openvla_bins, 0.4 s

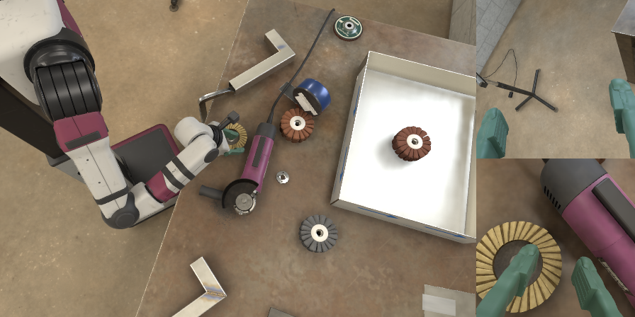R -8 -46 1008, 51 7 86, 35 89 -28, 36. L -337 -662 753, 48 -34 81, 47 88 9, 100. Camera 1000, 2 -31 -95

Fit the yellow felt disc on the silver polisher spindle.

127 133 146 128 128 128 91 128 128 128 128 128 128 255
